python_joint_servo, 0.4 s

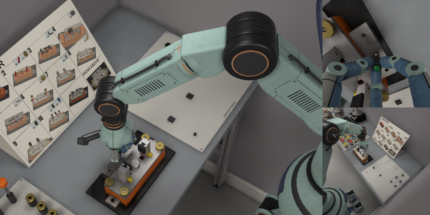R joints -27 36 88 -5 49 91, 489 253 80, 1 0 -100, 49 -87 1, 11, tips 0 -13 146, 13 7 146, -11 6 147. Torso joints 287. Base. Camera 47 704 1153, 32 -49 -81, -83 -56 0
arm.servo_j([-0.469, 0.632, 1.536, -0.081, 0.856, 1.581])
arm.gripper.move(0.011)
arm.move_thumb(0.000, -0.013, 0.146)
arm.move_index(0.013, 0.007, 0.146)
arm.move_middle(-0.011, 0.006, 0.147)
torso.move(0.287)
base.move(0.000, 0.000, 0.000)

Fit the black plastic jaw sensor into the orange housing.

arm.servo_j([-0.471, 0.641, 1.547, -0.090, 0.830, 1.591])
arm.gripper.move(0.000)
arm.move_thumb(0.000, -0.008, 0.144)
arm.move_index(0.007, 0.004, 0.143)
arm.move_middle(-0.003, 0.002, 0.142)
